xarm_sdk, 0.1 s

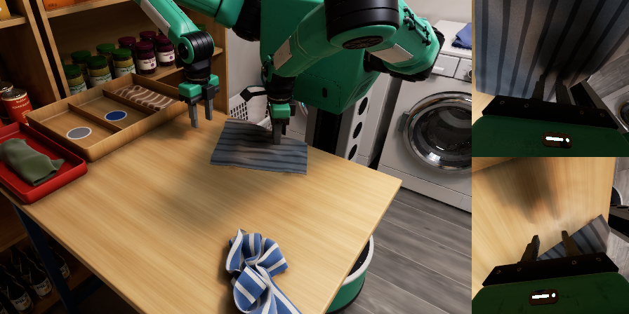R 382 -177 57, 0 0 -100, -100 -3 0, 47. L 263 3 13, 0 0 -100, -73 -69 0, 22. Base. Camera 968 486 551, -60 -55 -58, -67 74 -1
right.set_servo_cartesian([381.6, -177.1, 56.7, 179.7, 0.2, -88.4])
right.set_gripper_position(361)
left.set_servo_cartesian([263.2, 2.6, 13.4, 179.8, -0.2, -46.5])
left.set_gripper_position(167)
base.move(0.0, 0.0, 0.0)

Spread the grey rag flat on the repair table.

right.set_servo_cartesian([381.8, -176.8, 56.7, 179.7, 0.2, -88.4])
left.set_servo_cartesian([275.9, 2.3, 11.8, 179.9, -0.2, -46.5])
left.set_gripper_position(168)
base.move(0.1, 0.0, 0.0)
